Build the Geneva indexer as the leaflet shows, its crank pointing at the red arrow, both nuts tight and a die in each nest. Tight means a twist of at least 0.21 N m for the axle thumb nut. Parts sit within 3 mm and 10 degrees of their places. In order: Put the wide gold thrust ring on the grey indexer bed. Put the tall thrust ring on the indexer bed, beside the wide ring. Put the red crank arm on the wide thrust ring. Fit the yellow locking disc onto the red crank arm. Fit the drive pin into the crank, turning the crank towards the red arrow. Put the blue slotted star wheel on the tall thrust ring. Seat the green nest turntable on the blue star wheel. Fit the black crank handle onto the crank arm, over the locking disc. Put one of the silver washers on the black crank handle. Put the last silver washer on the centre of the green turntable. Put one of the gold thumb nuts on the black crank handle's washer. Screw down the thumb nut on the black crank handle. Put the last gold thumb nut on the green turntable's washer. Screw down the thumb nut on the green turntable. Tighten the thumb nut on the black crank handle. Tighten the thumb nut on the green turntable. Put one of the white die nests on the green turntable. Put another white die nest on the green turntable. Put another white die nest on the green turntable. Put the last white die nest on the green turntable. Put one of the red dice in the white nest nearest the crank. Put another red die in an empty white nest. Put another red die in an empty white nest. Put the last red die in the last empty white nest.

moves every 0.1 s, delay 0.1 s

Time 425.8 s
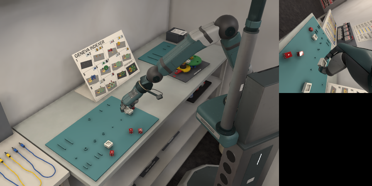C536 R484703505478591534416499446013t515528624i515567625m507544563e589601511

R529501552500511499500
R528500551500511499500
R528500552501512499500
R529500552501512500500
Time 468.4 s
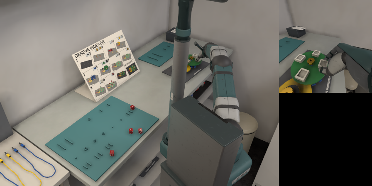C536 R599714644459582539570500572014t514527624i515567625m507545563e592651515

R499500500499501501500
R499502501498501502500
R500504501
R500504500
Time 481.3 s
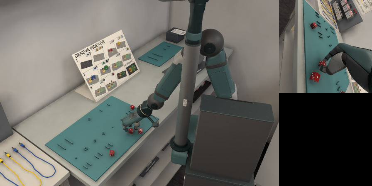C536 R487726489497597526400500491006t515531624i516560625m506544570e562600471

R501498500m500500497
R500493501
R499487505500501500500m500500497
R497478520500505500500
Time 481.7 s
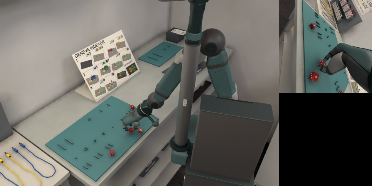C536 R487724490497597526400500491006t515531624i516560625m506544567e563599471

R494471536500509500500m500500497
R492468545500510500500
R492468546500510500500
R494474539500508500500m500501499
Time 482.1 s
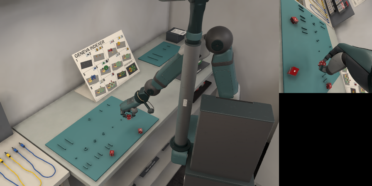C536 R484712504500597526400500503006t515531624i516560625m506544564e569597471

R497480530501506500500
R498488520
R499493512500502500500
R500497506
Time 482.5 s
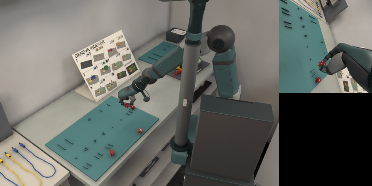C536 R482705514502597526401500510006t515531624i516560625m506545563e572597473

hold
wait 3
R500500500500500500500
R501500501
hold
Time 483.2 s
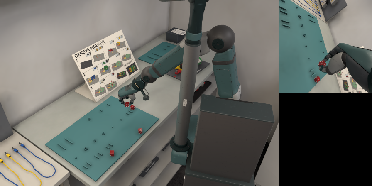C536 R482705515503597526401500511006t515531624i516560625m506545563e572597473

hold
R500500500
hold
B500500499
B498500492
B493500478
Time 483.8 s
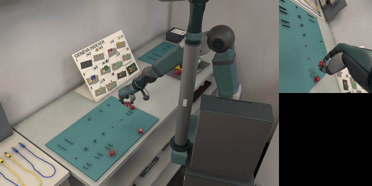C536 R482705516503597526401500512006t515531624i516560625m506545563e572597473

B488500462
B483501448
R501500501 B480501436
B478501430
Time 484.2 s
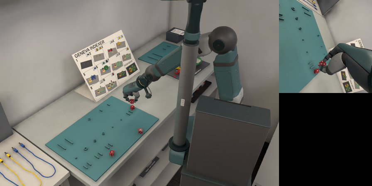C536 R490705523506597525403500524006t515531624i516560625m506545563e573597470

B477502427
R500500500500500500500 B478502428
B479501435
B482501444
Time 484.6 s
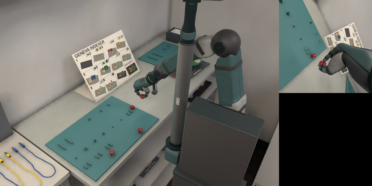C536 R504705533511596524410500544006t515531624i516560625m506545563e574597464

Rt502511497i500491497 B486501455
B491501469
R500500500 B495500486
B503500497
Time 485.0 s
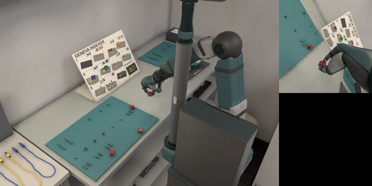C536 R513705537514597522416500554006t516532624i515561625m506545563e574597460

B514500501
R501500501 B526500501
B537500500
B547500500
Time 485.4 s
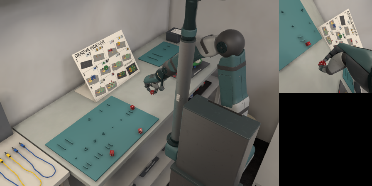C536 R517705542514597522416500554006t516532624i515561625m506545563e577597463

B555500500
B562500500
B566500501
B568500501
